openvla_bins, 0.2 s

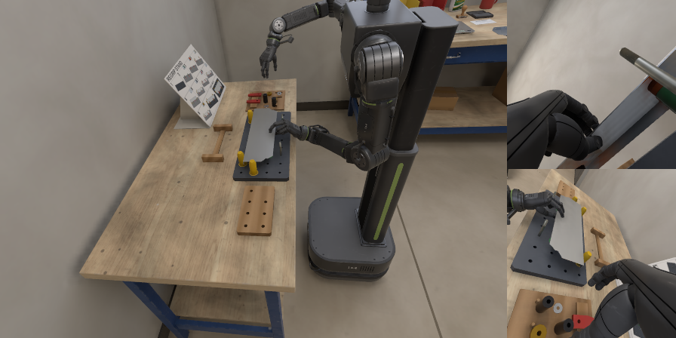R 83 -471 1334, 11 73 68, -59 59 -54, 71, tips 13 -3 104, 20 78 106, 5 82 105, -8 33 56, -18 33 50. L 78 -158 1160, -92 32 21, 38 67 64, 0, tips 12 -35 103, 19 -47 104, 5 -47 105, -9 -36 47, -18 -35 43. Base. Camera 1593, -11 -73 -68

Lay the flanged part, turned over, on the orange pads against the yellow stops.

134 159 137 124 93 95 159 128 134 128 128 123 128 128 122 128 128 128 128 128 128 128 128 128 128 128 128 128 8 128 129 128 128 127 128 128 126 128 128 128 128 128 128 128 128 128 128
